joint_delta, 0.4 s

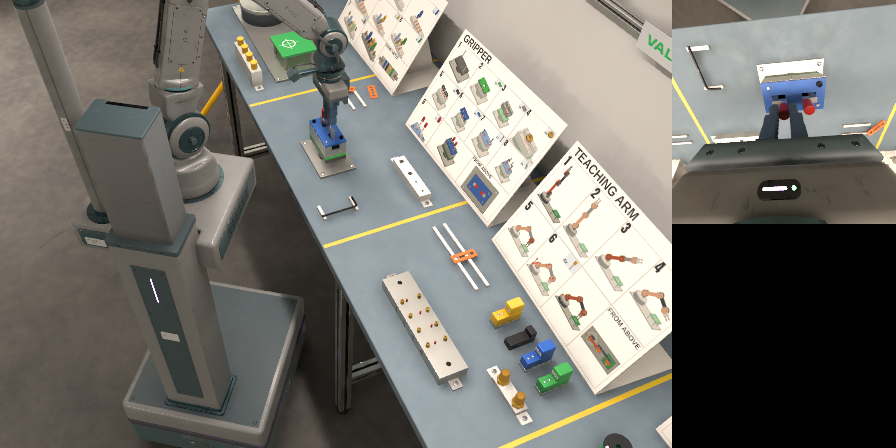R joints 36 10 -21 127 6 43 -6, 267 -303 145, 1 0 -100, 82 57 1, 14. Torso joints 526. Base. Camera -986 -584 1160, 66 14 -74, 21 -98 0

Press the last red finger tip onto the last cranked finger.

R504514501506508481491486 B500500500
